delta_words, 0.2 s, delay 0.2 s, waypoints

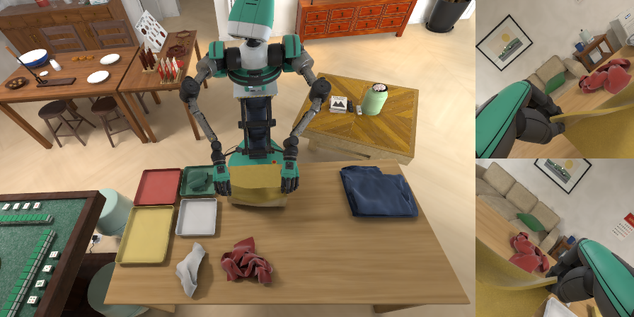R -131 935 527, 8 88 -46, 15 -47 -87, 0, tips 14 37 125, 20 50 125, 3 47 125, -12 47 121, -27 49 109. L 126 933 526, -7 88 -46, 13 47 87, 0, tips 15 -36 125, 23 -50 126, 3 -51 125, -12 -47 122, -28 -49 109. Base. Camera 1108, -7 79 61, 100 9 0

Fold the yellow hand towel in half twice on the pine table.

R up 2 away 5 tipaway 0t503522491i499488495m501495497r500500500l500500500 L right 1 up 2 away 5t503475490i497514494m501506497r500499500l500500500 B500500500
